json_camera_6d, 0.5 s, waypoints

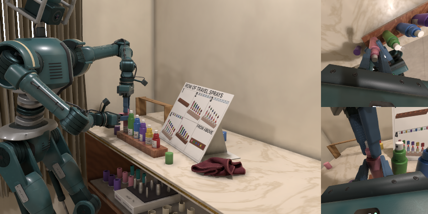R -160 48 1746, 77 -4 64, 63 15 -76, 31. L -164 12 1737, -3 99 17, -15 16 -98, 22. Base. Camera 497, 0 -98 -20
{"right": {"position": [-0.160, 0.048, 1.746], "rotation": [0.062, -0.988, -0.143, 0.635, 0.150, -0.758], "gripper": 0.031}, "left": {"position": [-0.164, 0.012, 1.737], "rotation": [0.989, 0.058, -0.139, -0.147, 0.159, -0.976], "gripper": 0.022}, "base": [0.000, 0.000, 0.000]}

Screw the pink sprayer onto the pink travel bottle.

{"right": {"position": [-0.162, 0.048, 1.745], "rotation": [0.061, -0.988, -0.142, 0.636, 0.148, -0.757], "gripper": 0.001}, "left": {"position": [-0.163, 0.014, 1.735], "rotation": [0.453, 0.186, -0.872, -0.891, 0.066, -0.449], "gripper": 0.000}, "base": [0.000, 0.000, 0.000]}
